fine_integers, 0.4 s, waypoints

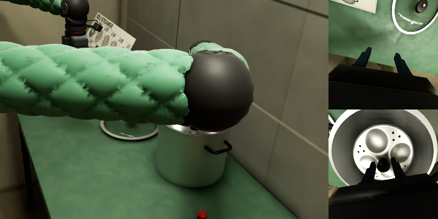R 776 -177 937, 0 0 -100, 64 -77 0, 43. L 552 236 982, 0 0 -100, 0 -100 0, 66. Base. Camera 190 -975 1485, 46 76 -46, 88 -48 7
77600,-17670,93674,-29513,-10731,4,4348,55218,23640,98167,31371,51,-54,6562,0,0,0

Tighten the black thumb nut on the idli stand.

77597,-17699,93744,-29000,-12061,29,3948,55226,23654,98156,31373,50,-57,6562,-1,0,-1
